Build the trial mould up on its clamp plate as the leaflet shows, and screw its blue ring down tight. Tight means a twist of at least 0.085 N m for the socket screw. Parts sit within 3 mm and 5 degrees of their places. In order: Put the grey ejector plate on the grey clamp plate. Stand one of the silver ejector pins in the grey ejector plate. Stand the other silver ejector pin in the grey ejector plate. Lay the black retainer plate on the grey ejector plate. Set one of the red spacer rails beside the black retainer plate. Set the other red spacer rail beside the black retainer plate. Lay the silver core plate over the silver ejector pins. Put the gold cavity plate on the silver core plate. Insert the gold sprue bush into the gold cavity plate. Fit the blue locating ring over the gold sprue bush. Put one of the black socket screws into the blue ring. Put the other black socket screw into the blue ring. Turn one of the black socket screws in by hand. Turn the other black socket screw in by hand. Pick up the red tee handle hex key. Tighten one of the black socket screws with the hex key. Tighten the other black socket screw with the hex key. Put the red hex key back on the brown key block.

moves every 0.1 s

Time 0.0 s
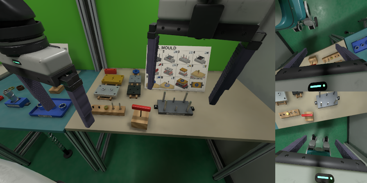C540 R527549303500600500593500462128e586510267 L457566299499600500407499538128e384504279

hold
B505500496
B516500487
B532499474
L502501503 B545498463
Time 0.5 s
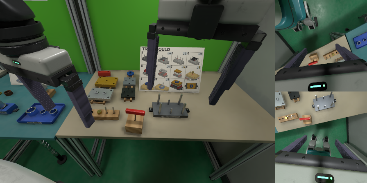C540 R527549303500600500593500463128e585510266 L457566299499600500408499538128e383504275

B553498457
R502501501 B555498456
B551498459
B542499465
B529499475
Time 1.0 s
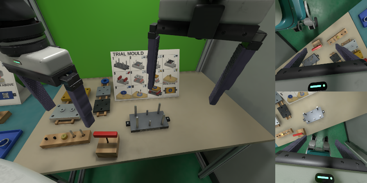C540 R527549302499600499593500462128e585510265 L457566299499600499407499538128e383504275

B513500489
R498498497
hold
hold
hold
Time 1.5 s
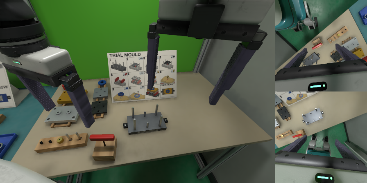C540 R527549303500600500593500463128e586510267 L457566299499600500408499538128e384504279

hold
hold
hold
R500500501
R501501503501500500500
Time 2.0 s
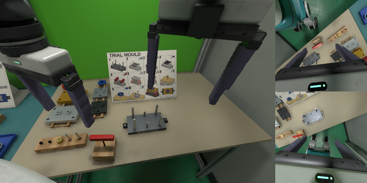C540 R527549303500600500593500462128e586510266 L457566299499600500407499538128e384504279

R503503506503499499500
R505504510506498498500
R506504515508497498500
R508504519509496497500
R510505522511496496500e507498496
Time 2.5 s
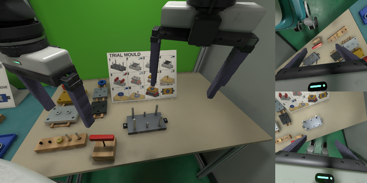C540 R530551310504599513595501468128e588510266 L457566299499600500408499538128e384504279

R512505525513495495500e509498494
R514503528515493494500e510499494
R515501531516491493500e511501494
R516498533518489491500e511500493
R517496534519488489500e512501492
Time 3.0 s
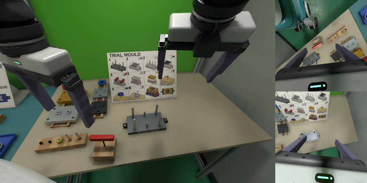C540 R538552327512589543598495483128e593510263 L457566299499600500407499538128e384504279

R517492535520486488500e513501492
R515488534520484486500e514501491
R512485532521482484500e514501491
R508480530522481482500e514502490
R502476527523479480500e514502489
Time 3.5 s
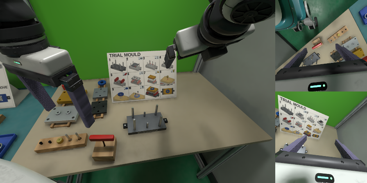C540 R544543345514561578594467509128e600511258 L457566299499600500407499538128e384504279

R495472524523477478500
R486467519524475477500
R476464514525473475500
R466461508526471474500
R458459501527470474500e512503489
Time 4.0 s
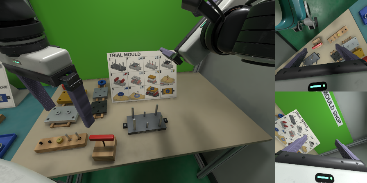C540 R532524352486517598558421522128e608512252 L457566299499600500407499538128e384504279

R454461493527470475500
R452465486526471475500
R455472481525472475500
R458479477524474475500
R463489473524475474500
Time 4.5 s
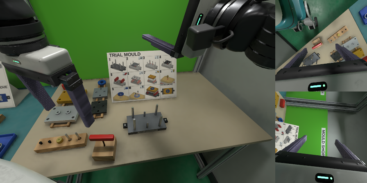C540 R507509342440493579506400495128e612514249 L457566299499600500407499538128e384504279

R468499471523476473500
R474510470522477472500
R481521469522478471500
R489532470521479470500
R497540472519480469500e504504498
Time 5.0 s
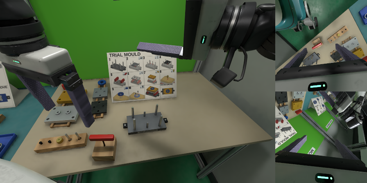C540 R497520326412509547465421450128e614516247 L457566299499600500408499538128e384504279

R505546475517480468500e503504498
R515551479515481468500e503504498
R524553483513482469500e503503498
R532553486511484469500e503502498
R539553488509485469500e502502498
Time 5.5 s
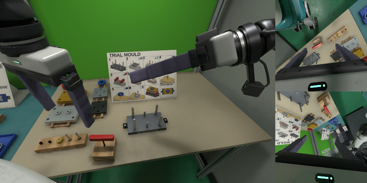C540 R509548316418551526453465419128e616518245 L457566299499600500408499538128e384504279

R545549490507486470500e502501498
R550545492505486471500e501501499
R553540493503488472500e501501499
R554535493501489473500e501501499
R555529494500490475500e501500500
